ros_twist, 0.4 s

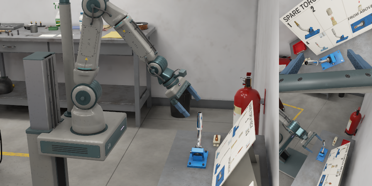R 504 59 277, 64 7 -77, -25 -92 -30, 110. Base. Camera 743 -1686 918, -24 92 -31, 97 25 -3

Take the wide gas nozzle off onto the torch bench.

twist: {linear: {x: -0.024, y: 0.131, z: -0.078}, angular: {x: -0.60, y: -0.10, z: 1.05}}
gripper: {position: 0.110}
cmd_vel: {linear: {x: 0.000, y: 0.000}, angular: {z: 0.000}}
